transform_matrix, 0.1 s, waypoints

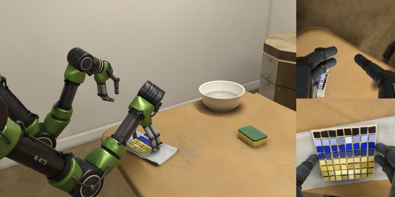R 570 23 22, 7 2 -100, 28 -96 0, 101, tips 0 -58 145, 12 60 146, -12 60 146. L 539 241 144, 28 8 -96, 83 47 29, 30, tips 0 24 146, 12 -23 146, -12 -23 147. Camera 178 -860 656, 39 82 -43, 89 -46 -7
right matrix: 0.958 0.279 0.072 0.570 0.278 -0.960 0.020 0.023 0.075 0.001 -0.997 0.022; gripper: 0.101; thumb: 0.000 -0.058 0.145; index: 0.012 0.060 0.146; middle: -0.012 0.060 0.146
left matrix: -0.476 0.833 0.283 0.539 0.877 0.474 0.080 0.241 -0.067 0.287 -0.956 0.144; gripper: 0.030; thumb: 0.000 0.024 0.146; index: 0.012 -0.023 0.146; middle: -0.012 -0.023 0.147

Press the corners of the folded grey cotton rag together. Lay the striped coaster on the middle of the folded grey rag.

right matrix: 0.958 0.278 0.072 0.570 0.278 -0.960 0.019 0.023 0.074 0.002 -0.997 0.022; gripper: 0.107; thumb: 0.000 -0.061 0.145; index: 0.012 0.064 0.147; middle: -0.012 0.064 0.147
left matrix: -0.469 0.837 0.282 0.539 0.880 0.469 0.072 0.240 -0.072 0.283 -0.957 0.144; gripper: 0.031; middle: -0.012 -0.024 0.147
